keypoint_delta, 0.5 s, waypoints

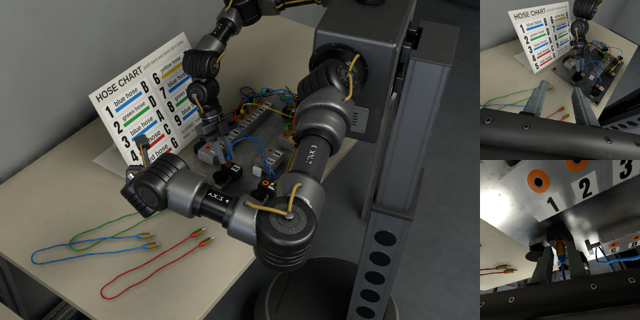R -25 1163 1306, 32 87 -38, 76 1 65, 22. L -163 904 976, 1 50 87, 100 0 -2, 40. Base. Camera 1232, 1 67 74, 100 -1 0

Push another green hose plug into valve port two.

R489460514499499499499499499 L500500500
